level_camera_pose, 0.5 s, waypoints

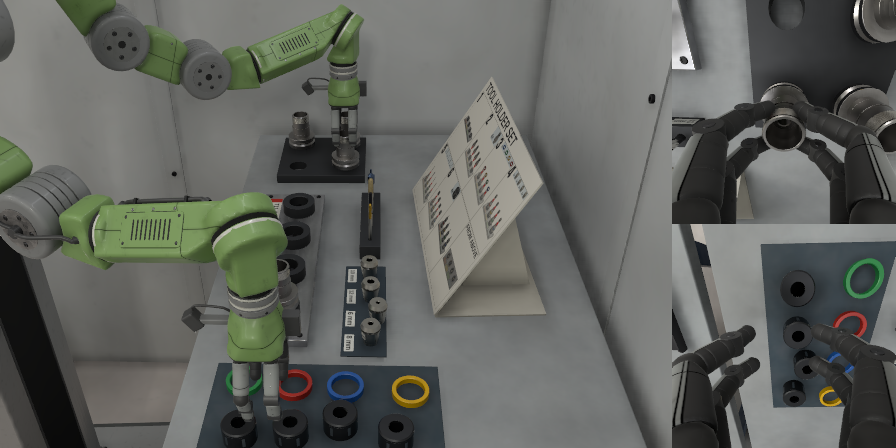R -111 691 648, 0 100 0, 4 0 100, 52, tips 18 -34 147, 18 34 147, -18 34 147, -18 -34 147. L 1 721 1431, 0 100 0, 5 0 100, 15, tips 19 15 145, 18 -16 145, -18 -15 145, -18 15 145. Base. Camera 812, -1 55 83, 100 3 0
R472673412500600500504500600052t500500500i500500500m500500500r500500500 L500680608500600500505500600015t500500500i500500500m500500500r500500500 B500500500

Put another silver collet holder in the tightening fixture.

L500670608500600500505500600000t499485494i500522490m501524489r501477489
